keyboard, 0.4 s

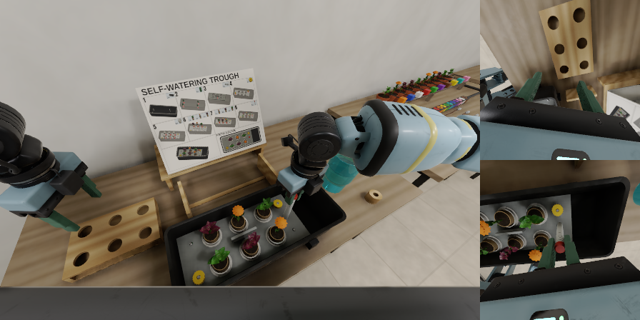R 144 410 257, 0 100 0, 85 0 52, 18. L -342 347 189, 0 100 0, 2 0 100, 69. Base. Head 0 46. Camera 1409, 0 72 70, 100 0 0

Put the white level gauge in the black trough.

R> a1 f23 x7
